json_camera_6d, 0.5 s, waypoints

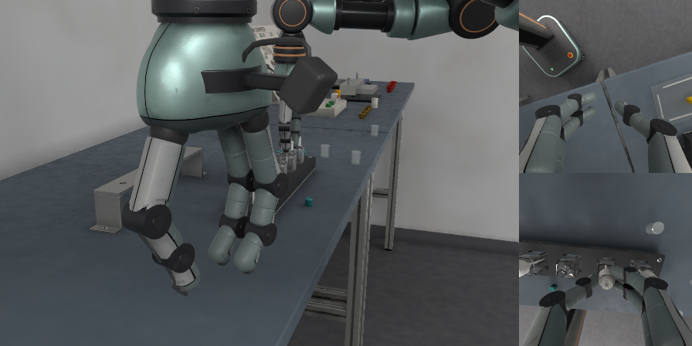R 53 -60 1034, -1 96 29, 18 -28 94, 12, tips 0 -16 145, 12 14 146, -12 13 146. L -32 54 355, 0 96 28, -64 21 -74, 26, tips 0 22 146, 12 -21 146, -12 -21 147. Base. Camera 1164, 0 -96 -28
{"right": {"position": [0.053, -0.060, 1.034], "rotation": [-0.984, -0.060, 0.166, 0.176, -0.283, 0.943], "gripper": 0.012, "thumb": [0.000, -0.016, 0.145], "index": [0.012, 0.014, 0.146], "middle": [-0.012, 0.013, 0.146]}, "left": {"position": [-0.032, 0.054, 0.355], "rotation": [0.768, 0.185, -0.613, -0.640, 0.214, -0.738], "gripper": 0.026, "thumb": [0.000, 0.022, 0.146], "index": [0.012, -0.021, 0.146], "middle": [-0.012, -0.021, 0.147]}, "base": [0.000, 0.000, 0.000]}

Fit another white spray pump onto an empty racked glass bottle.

{"right": {"position": [0.052, -0.058, 1.034], "rotation": [-0.329, -0.274, 0.904, 0.944, -0.091, 0.317], "gripper": 0.000, "thumb": [0.000, 0.001, 0.139], "index": [0.012, 0.000, 0.140], "middle": [-0.012, 0.001, 0.141]}, "left": {"position": [-0.032, 0.054, 0.355], "rotation": [0.768, 0.184, -0.613, -0.640, 0.215, -0.738], "gripper": 0.026, "thumb": [0.000, 0.022, 0.145], "index": [0.012, -0.021, 0.146], "middle": [-0.012, -0.021, 0.147]}, "base": [0.000, 0.000, 0.000]}
